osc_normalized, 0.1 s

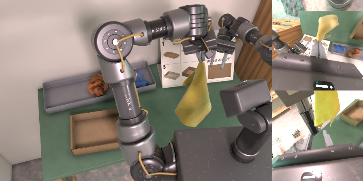R 569 -103 306, -80 36 -49, 41 91 1, 37. L 439 28 496, 15 -29 -95, 2 96 -29, 3. Base. Camera -242 295 1203, 61 -2 -79, -6 -100 -2

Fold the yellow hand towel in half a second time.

[-0.005, 0.018, -0.021, 0.002, 0.020, -0.014, 0.33, 0.000, 0.000, 0.000, 0.000, 0.000, 0.000, 0.96, 0.000, 0.000, 0.000]
